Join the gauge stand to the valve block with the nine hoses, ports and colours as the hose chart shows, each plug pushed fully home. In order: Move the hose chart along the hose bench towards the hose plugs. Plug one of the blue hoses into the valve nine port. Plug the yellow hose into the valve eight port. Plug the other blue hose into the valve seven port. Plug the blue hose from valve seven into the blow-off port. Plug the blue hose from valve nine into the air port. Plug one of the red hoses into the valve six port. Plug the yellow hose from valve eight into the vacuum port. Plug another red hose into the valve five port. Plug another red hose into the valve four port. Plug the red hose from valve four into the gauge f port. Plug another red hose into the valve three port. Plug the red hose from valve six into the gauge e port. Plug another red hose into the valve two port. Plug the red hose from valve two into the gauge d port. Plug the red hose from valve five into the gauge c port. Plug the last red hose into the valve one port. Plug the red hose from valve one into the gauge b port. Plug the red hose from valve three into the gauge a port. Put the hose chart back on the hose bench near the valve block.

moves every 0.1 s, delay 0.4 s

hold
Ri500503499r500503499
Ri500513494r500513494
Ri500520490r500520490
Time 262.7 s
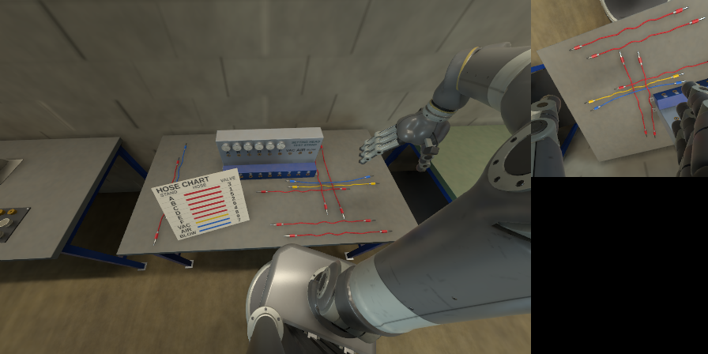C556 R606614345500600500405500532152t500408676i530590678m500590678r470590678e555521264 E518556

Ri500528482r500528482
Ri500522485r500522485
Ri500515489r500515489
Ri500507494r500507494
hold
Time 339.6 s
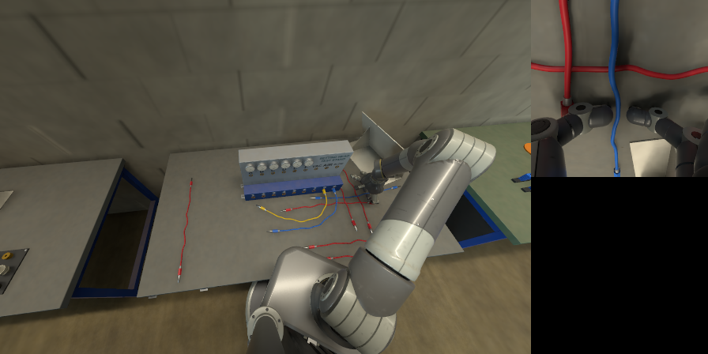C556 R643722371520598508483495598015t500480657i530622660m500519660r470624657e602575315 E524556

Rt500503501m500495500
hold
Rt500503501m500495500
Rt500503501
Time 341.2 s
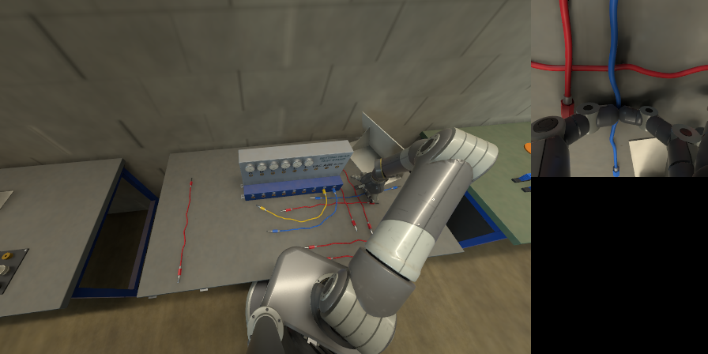C556 R643721371519598509483495598000t500488658i530614665m500508661r470614666e602574314 E524556

R501492500t500512492i500492505m500480487r500492505
R500496500t500512493i500493504m500481488r500492504
Ri500497501m500481487r500496502
hold
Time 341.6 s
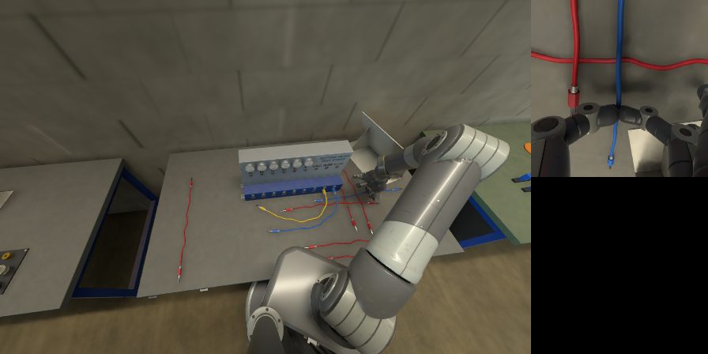C556 R643715371520598509482495598000t500488659i530605671m500508661r470605672e601570312 E524556

Rr500499500
Ri500498501
R501499500t500511493i500497501m500482488
R501496498t500508495m500486491r500498500
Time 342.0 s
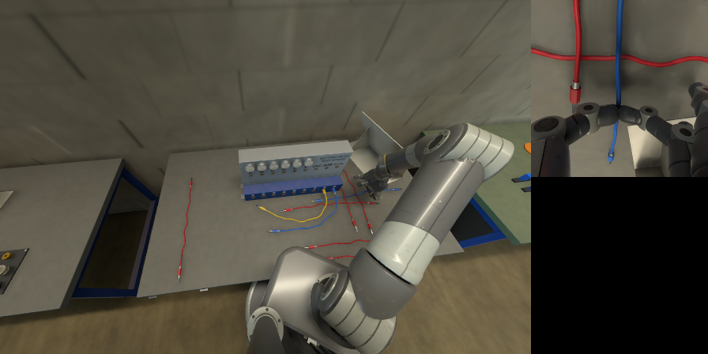C556 R643714371520598509483495598000t500488659i530597676m500508662r470597676e601569311 E524556

R502491494500501500500t500507496i500498501m500488493
R504486490500503500500t500506496m500490494
R506484486500504500500t500505497m500491495r500501500
R509484480500505501500i500502499m500492495r500503499
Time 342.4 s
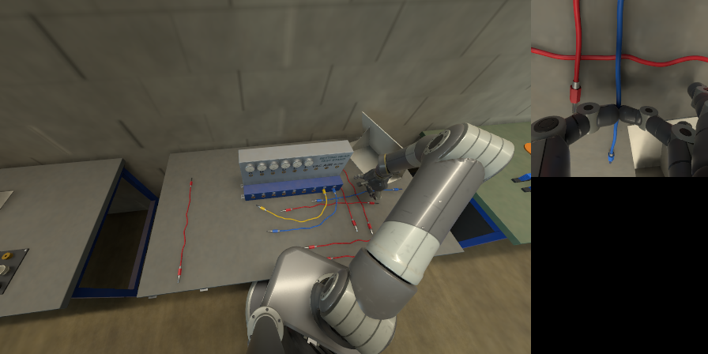C556 R643713371520598509483495598000t500488659i530596676m500508662r470595676e601569311 E524556

R511485475500507501500t500504497i500505497m500493495r500505498
R513489472500508501500i500507496r500507497
R514495471499508501500i500508496m500493496r500508496
R515503472499509501500t500504498i500508496r500508495
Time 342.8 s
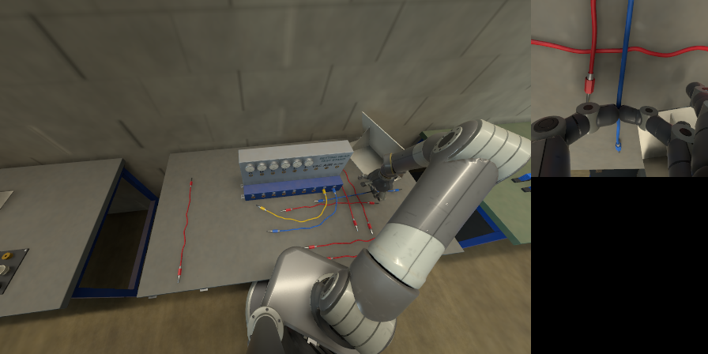C556 R645708366520598508487495599000t500487659i530595677m500508662r470595676e600564308 E524556

R515510474500510501500i500507496r500507496
R515517478500509500500i500505497r500506497
R515521482499508499500i500504497r500504498
R511523487499506499500r500502499
